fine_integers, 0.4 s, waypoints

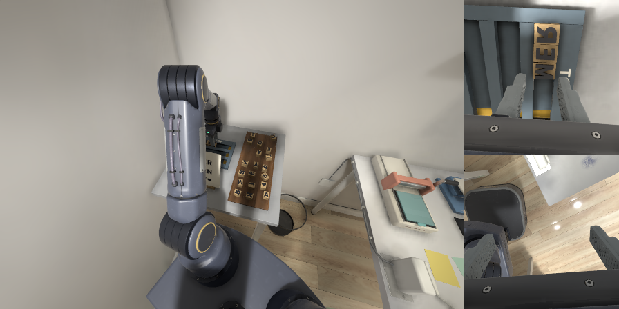R 296 -419 1235, 0 0 -100, 0 -100 0, 110. L 449 459 857, 0 0 -100, 94 33 0, 36. Base. Head 36 52. Camera 33 45 1483, 50 36 -79, 59 -81 0
29632,-41911,123459,-31410,-5,35,11000,44899,45901,85728,-18169,-25625,66,3611,0,0,0,6295,9066

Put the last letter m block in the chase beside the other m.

29629,-41936,123453,-31406,-5,16,11000,44749,41225,86737,-21584,-22800,61,3611,6,-1,-1,6275,9067
